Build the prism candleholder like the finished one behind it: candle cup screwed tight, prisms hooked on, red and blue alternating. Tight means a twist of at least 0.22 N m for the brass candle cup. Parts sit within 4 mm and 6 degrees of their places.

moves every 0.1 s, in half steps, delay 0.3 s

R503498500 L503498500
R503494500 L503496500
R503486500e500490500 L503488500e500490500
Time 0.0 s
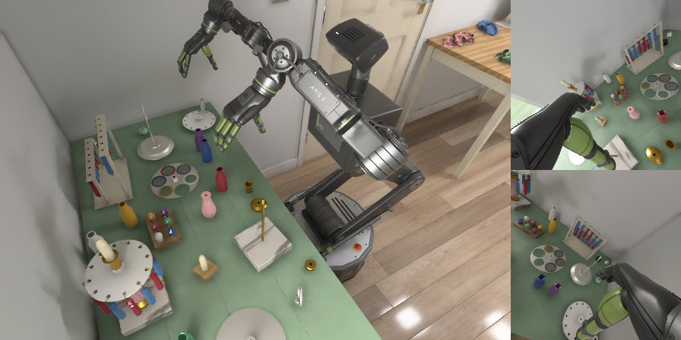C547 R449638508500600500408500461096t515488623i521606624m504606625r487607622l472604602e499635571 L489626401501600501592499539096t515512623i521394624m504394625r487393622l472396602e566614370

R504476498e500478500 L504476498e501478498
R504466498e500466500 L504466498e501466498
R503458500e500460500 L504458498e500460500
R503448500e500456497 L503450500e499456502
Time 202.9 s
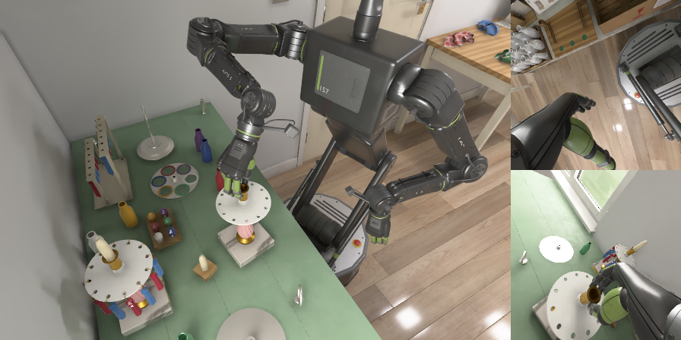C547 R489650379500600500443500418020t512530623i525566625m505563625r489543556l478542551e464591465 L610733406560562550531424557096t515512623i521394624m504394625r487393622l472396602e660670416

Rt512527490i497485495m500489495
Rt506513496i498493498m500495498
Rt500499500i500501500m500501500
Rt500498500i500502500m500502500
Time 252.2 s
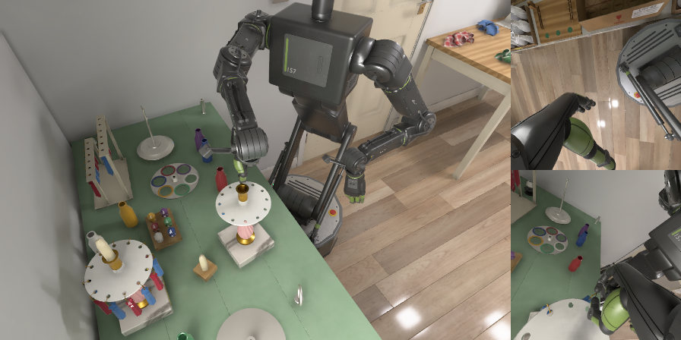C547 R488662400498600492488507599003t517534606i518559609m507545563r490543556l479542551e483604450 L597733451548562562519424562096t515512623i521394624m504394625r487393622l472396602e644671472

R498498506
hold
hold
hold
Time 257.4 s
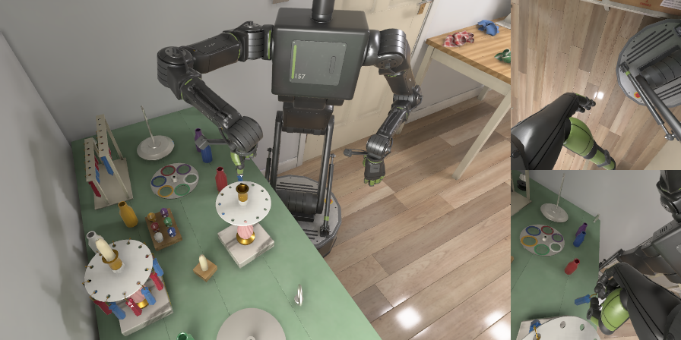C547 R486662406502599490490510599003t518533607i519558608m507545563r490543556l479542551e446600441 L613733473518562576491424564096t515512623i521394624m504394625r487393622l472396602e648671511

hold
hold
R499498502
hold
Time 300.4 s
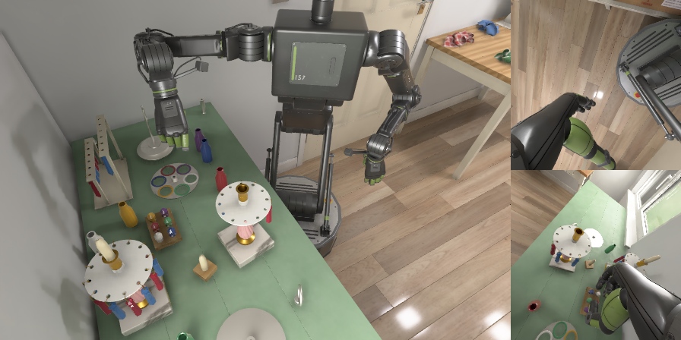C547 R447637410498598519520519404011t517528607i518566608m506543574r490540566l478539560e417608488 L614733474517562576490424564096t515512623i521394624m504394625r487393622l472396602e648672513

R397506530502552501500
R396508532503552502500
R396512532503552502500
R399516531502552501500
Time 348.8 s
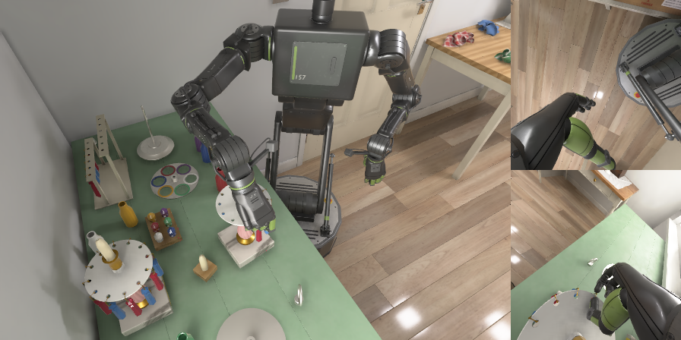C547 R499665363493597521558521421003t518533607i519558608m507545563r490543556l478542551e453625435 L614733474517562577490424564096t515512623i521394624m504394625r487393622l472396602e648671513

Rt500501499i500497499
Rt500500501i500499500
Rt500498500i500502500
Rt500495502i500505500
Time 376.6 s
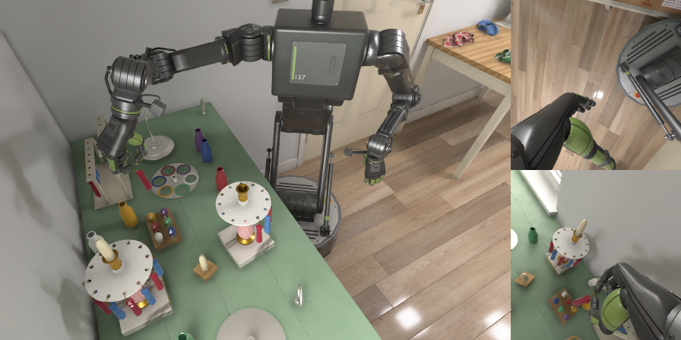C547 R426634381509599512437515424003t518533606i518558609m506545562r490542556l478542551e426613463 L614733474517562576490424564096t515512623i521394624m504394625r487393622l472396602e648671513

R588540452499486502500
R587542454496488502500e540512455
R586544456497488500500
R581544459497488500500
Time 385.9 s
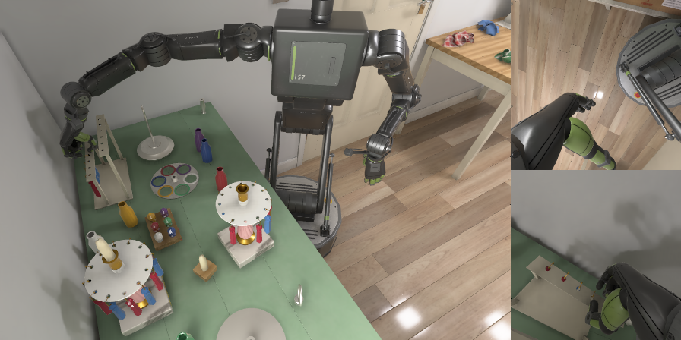C547 R352680444522597509410524464011t517528606i517566608m506543574r490540566l479539559e416616502 L614733474517562576490424564096t515512623i521394624m504394625r487393622l472396602e648671513

R505498496
hold
R502496497
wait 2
R500504497
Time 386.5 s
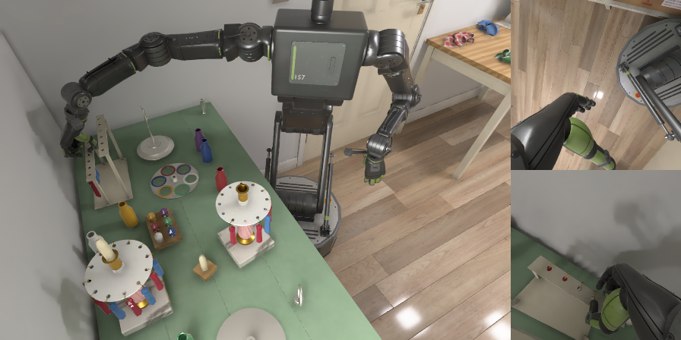C547 R352680444522597509410524464011t517528606i517566608m506543574r490540566l479539559e416616502 L614733474517562576490424564096t515512623i521394624m504394625r487393622l472396602e648671513

R498510496
R498512496
R501508498
R502504501
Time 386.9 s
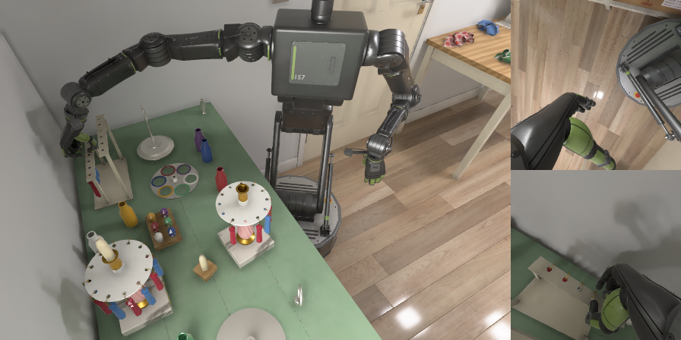C547 R352681444522597509410524464011t517528606i517566608m506543574r490540566l479539559e416616502 L614733474517562576490424564096t515512623i521394624m504394625r487393622l472396602e648671513

hold
hold
R501498498
hold
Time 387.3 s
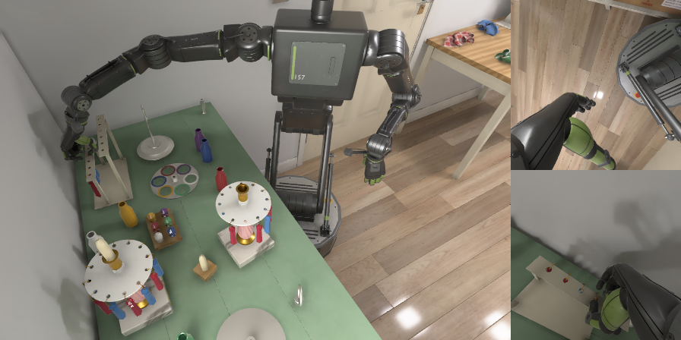C547 R352683443522597509410524464011t518528606i517566608m506543574r490540566l479539559e416617501 L614733474517562576490424564096t515512623i521394624m504394625r487393622l472396602e648671513

R501500498
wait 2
Rt500505500i501495500
hold
Ri500495500
Ri500495500
Ri500495500
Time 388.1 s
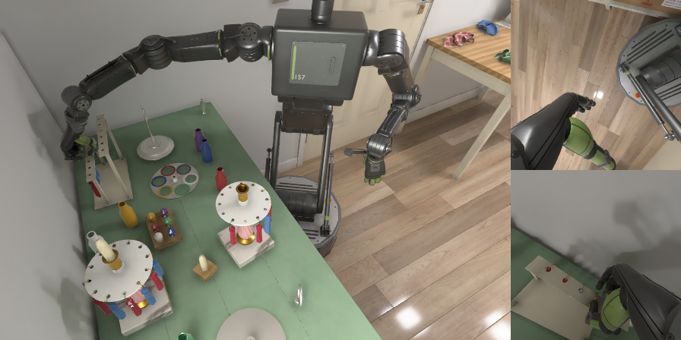C547 R351683444522597509410524464011t517528606i518565608m506543574r490540566l479539559e416617500 L614733474517562576490424564096t515512623i521394624m504394625r487393622l472396602e648671513

R501502498t500498501i501495500
Rt500499500i500499499
Rt501503499i501497498m500500498r500500498l500501498
Rt500503499m500500497r500500497l500500497
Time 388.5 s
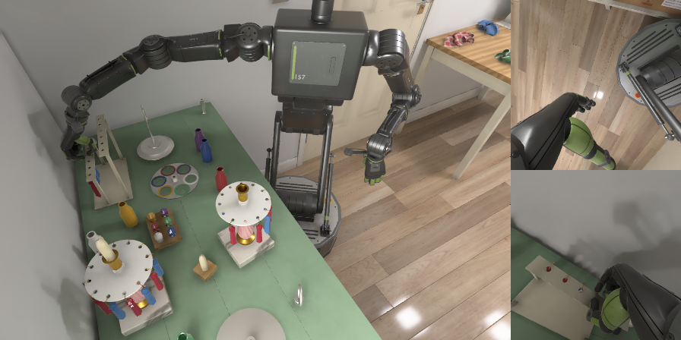C547 R351683444522597509410524464004t517532606i518559608m506543574r490540566l479539559e416617500 L614733474517562576490424564096t515512623i521394624m504394625r487393622l472396602e648671513

R503500500t500504499i500496498m500500497
Ri501495498m500500497r500500497l500500498
R501500498m500500497r500500497l501501498
R501496498m500500497
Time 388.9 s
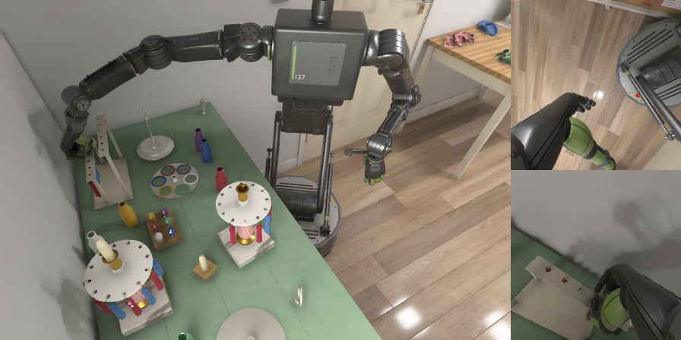C547 R351683444522597509410524464004t518532606i519559608m506544572r490540564l479539557e416617500 L614733474517562576490424564096t515512623i521394624m504394625r487393622l472396602e648671513

R501492498m500500497r500501497l500501498
R503492500
R503494500t500503498i500495497m500500497r500501498l500501498
Rr500501498l500501498
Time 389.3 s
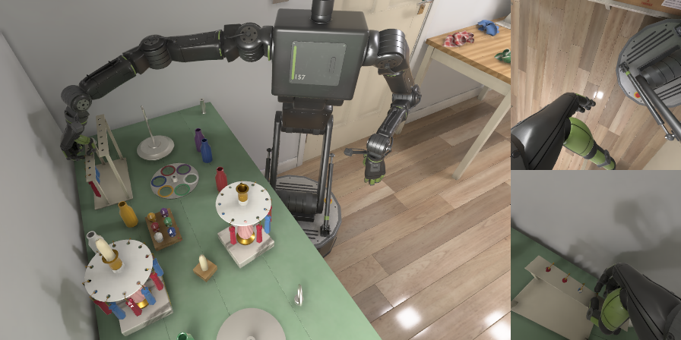C547 R351683444522597509410524464003t518533606i519559609m507544568r490540561l479540555e416617500 L614733474517562576490424564096t515512623i521394624m504394625r487393622l472396602e648671513

hold
Rm500501498r499501498
R503494500
R503486500
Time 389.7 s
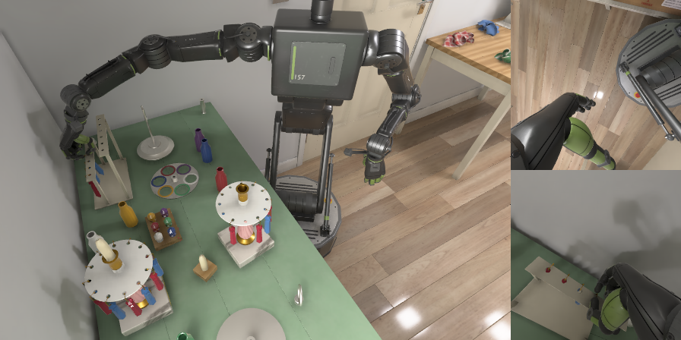C547 R351682444522597509410524464003t518533606i518558608m507544565r490542559l479541553e416617501 L614733474517562576490424564096t515512623i521394624m504394625r487393622l472396602e648671513

R500484497
R496486495
R489490492
R481492492
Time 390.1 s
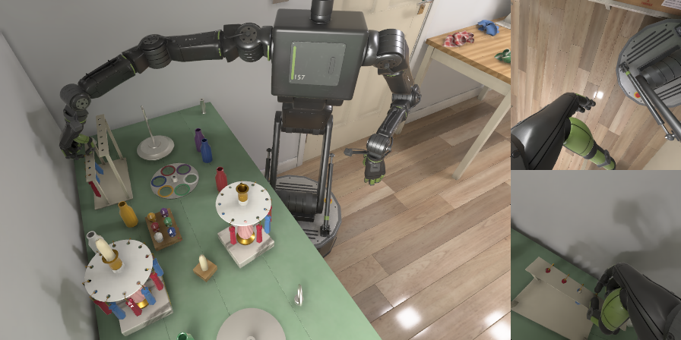C547 R351681444522597509410524464003t518533606i518559608m507545563r490542557l478541552e416617501 L614733474517562576490424564096t515512623i521394624m504394625r487393622l472396602e648671513

R483490490
R487478491
R492462494
R497450498
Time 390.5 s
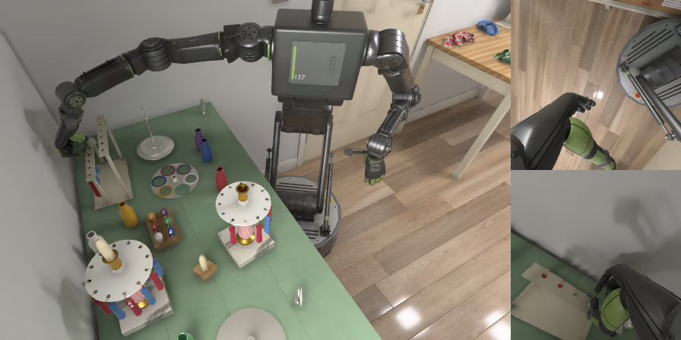C547 R348679442522597509410524464003t518533606i518559608m507545563r490542557l478541552e416618497 L614733474517562576490424564096t515512623i521394624m504394625r487393622l472396602e648671513

R500438500
R503428500
R503426500
R503434500
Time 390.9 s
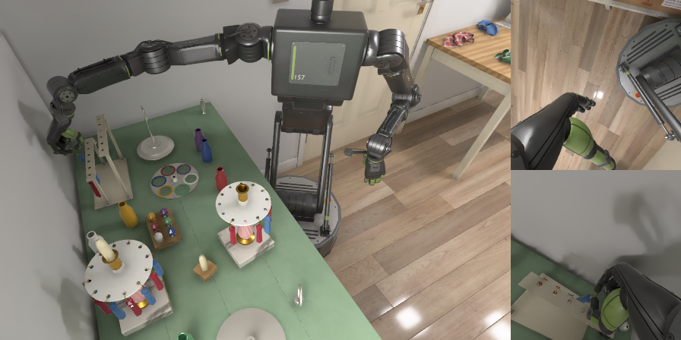C547 R346672441522597509410524464003t518533606i518559608m507545563r490542557l478541552e417618493 L614733474517562576490424564096t515512623i521394624m504394625r487393622l472396602e648671513

R506448492500498500500
R514460480
R526470467500494500500e500490493
R536476452499490502500
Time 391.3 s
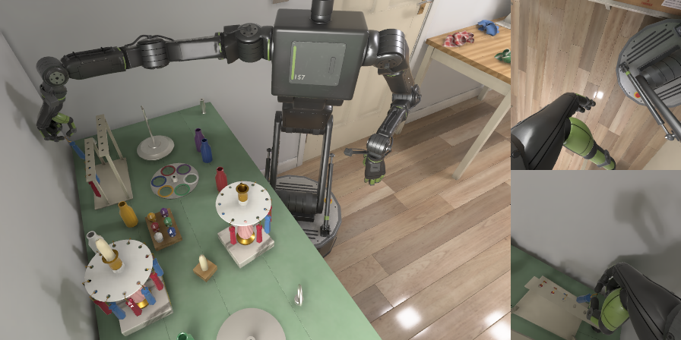C547 R346658442522597509410524464003t518533606i518558608m507545563r490542557l478541552e417614492 L614733474517562576490424564096t515512623i521394624m504394625r487393622l472396602e648671513

R546478442499488502500
R557482430500484500500
R566486422500480500500
R574490417499478502500
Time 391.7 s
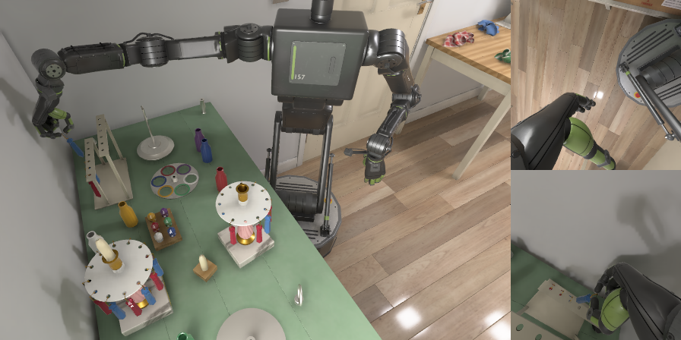C547 R351651435521597509411523460003t518533606i518558608m507545563r490542557l478541552e417612490 L614733474517562576490424564096t515512623i521394624m504394625r487393622l472396602e648671513

R578492418499476502500
R581494420499476502500
R583496422496476502500
R583500424496474502500e508504471
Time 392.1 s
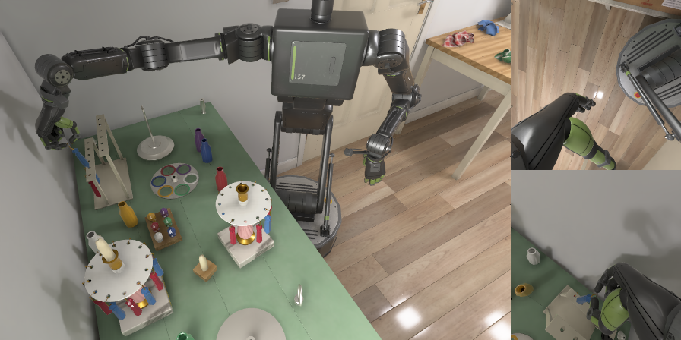C547 R364648418519597512418522448003t518533606i518558608m507545563r490542557l478541552e418613485 L614733474517562576490424564096t515512623i521394624m504394625r487393622l472396602e648671513

R586502428497474500500e510504468
R587500430497474500500e513504465
R590502432499472502500
R591504435499472502500
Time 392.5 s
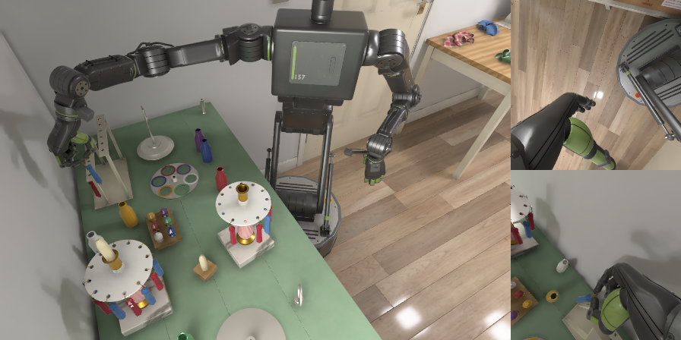C547 R381648401514598514429520433003t518533606i518558608m507545563r490542557l478541552e419615479 L614733474517562576490424564096t515512623i521394624m504394625r487393622l472396602e648671513

R594508437497474500500
R593508441496474502500
R597508444496474502500
R597508446497474500500
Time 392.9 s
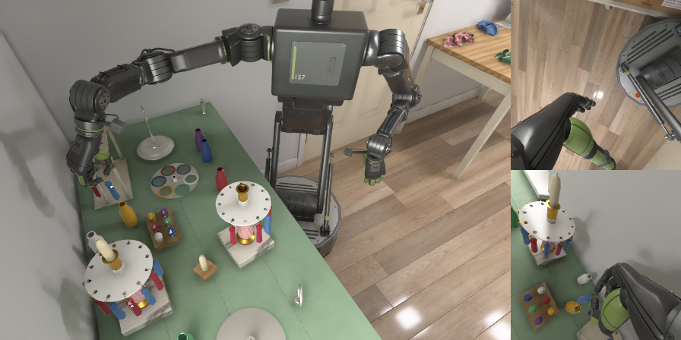C547 R400649386510598515444518419003t518533606i518558608m507545563r490542557l478541552e423616470 L614733474517562576490424564096t515512623i521394624m504394625r487393622l472396602e648671513

R599508448497474500500e526506460
R599508450497474500500e528504461
R601508454496476499500e529504459
R603510458496476499500
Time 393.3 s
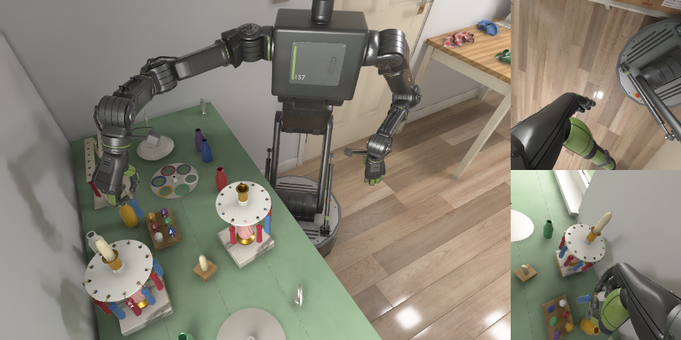C547 R420651373506599515461516409003t518533606i518558608m507545563r490542557l478541552e427619461 L614733474517562576490424564096t515512623i521394624m504394625r487393622l472396602e648671513

R604512461497476500500
R604514464497478500500
R604512468497480500500
R606512472497480500500t499503498r500501499l500501499
